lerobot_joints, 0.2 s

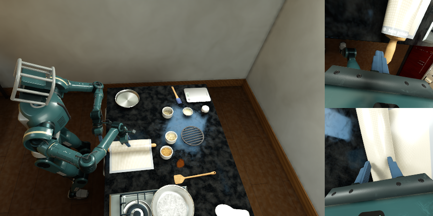R joints 91 34 -98 96 -106 75 -115, 537 -130 71, 31 -1 -95, 0 -100 1, 46. L joints 63 20 -82 116 59 -65 95, 345 -97 38, 10 -56 -82, 1 -82 57, 0. Torso joints 428. Base. Camera 555 -949 1452, 15 62 -77, 99 -14 8
{"right_j1.pos": 91.4, "right_j2.pos": 33.6, "right_j3.pos": -98.0, "right_j4.pos": 96.2, "right_j5.pos": -106.2, "right_j6.pos": 75.0, "right_j7.pos": -114.5, "right_grip.pos": 41, "left_j1.pos": 63.2, "left_j2.pos": 20.4, "left_j3.pos": -82.5, "left_j4.pos": 115.8, "left_j5.pos": 58.9, "left_j6.pos": -64.5, "left_j7.pos": 95.3, "left_grip.pos": 0, "t1.pos": 427.5, "forward.pos": 0.0, "left.pos": 0.0, "turn_left.pos": 0.0}

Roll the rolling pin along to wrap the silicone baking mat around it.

{"right_j1.pos": 90.8, "right_j2.pos": 38.9, "right_j3.pos": -98.4, "right_j4.pos": 97.7, "right_j5.pos": -106.2, "right_j6.pos": 73.5, "right_j7.pos": -118.2, "right_grip.pos": 41, "left_j1.pos": 63.3, "left_j2.pos": 16.6, "left_j3.pos": -82.6, "left_j4.pos": 113.2, "left_j5.pos": 57.9, "left_j6.pos": -65.2, "left_j7.pos": 96.4, "left_grip.pos": 0, "t1.pos": 427.1, "forward.pos": 0.1, "left.pos": 0.0, "turn_left.pos": 0.0}
